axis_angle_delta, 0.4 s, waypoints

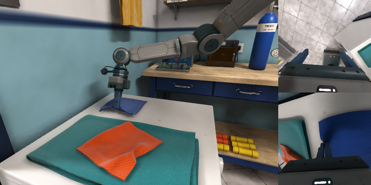R 635 -553 884, 24 25 -94, -65 -68 -34, 3. L 725 239 1109, 0 0 -100, 0 -100 0, 110. Camera 787 48 1167, -37 -86 -34, -92 40 -2

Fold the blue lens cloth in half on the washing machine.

right position: -1.5 -1.6 1.1; rotation: 0.72 -0.70 0.01 19.4; gripper: 0.0
left position: 0.0 0.0 0.0; rotation: -0.47 -0.87 -0.12 0.1
